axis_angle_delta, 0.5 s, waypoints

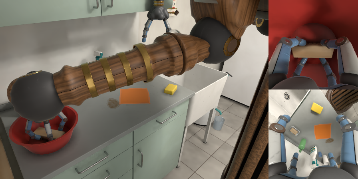R 659 -158 373, 0 0 -100, 0 100 0, 195, tips 0 -109 179, 109 0 179, 0 109 179, -109 0 179. L 631 593 34, 1 1 -100, -17 -99 -1, 77, tips 0 49 178, 48 1 178, -1 -48 177, -49 -1 178. Camera -154 727 664, 66 -57 -49, -65 -76 1

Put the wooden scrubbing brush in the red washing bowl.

right position: 0.0 0.0 0.0; rotation: 0.71 -0.70 0.05 0.1; gripper: 16.3; thumb: 0.0 1.6 0.0; index: -2.2 0.0 0.0; middle: 0.0 -2.2 0.0; ring: 2.2 0.0 0.0
left position: 0.0 0.0 -0.1; rotation: -0.46 0.89 0.00 0.5; gripper: 8.4; thumb: 0.0 0.4 0.0; index: 0.3 0.0 0.0; middle: 0.0 -0.4 0.0; ring: -0.4 0.0 0.0
